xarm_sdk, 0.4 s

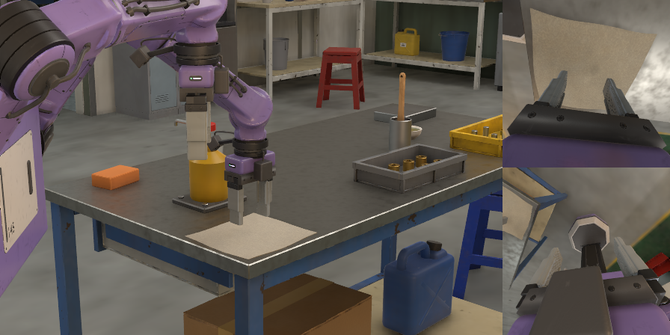R 420 -30 1091, 0 0 -100, 0 -100 0, 94. L 494 302 865, -1 0 -100, 71 70 -1, 64. Camera 504 -1269 1398, 0 96 -27, 100 0 -1
right.set_servo_cartesian([420.5, -29.7, 1091.4, -180.0, 0.0, 0.0])
right.set_gripper_position(850)
left.set_servo_cartesian([494.3, 301.6, 865.2, -179.7, -0.7, 134.8])
left.set_gripper_position(578)

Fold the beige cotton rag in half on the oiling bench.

right.set_servo_cartesian([420.3, -29.8, 1091.5, -180.0, 0.0, 0.0])
left.set_servo_cartesian([495.7, 299.6, 842.9, -179.9, -0.5, 134.8])
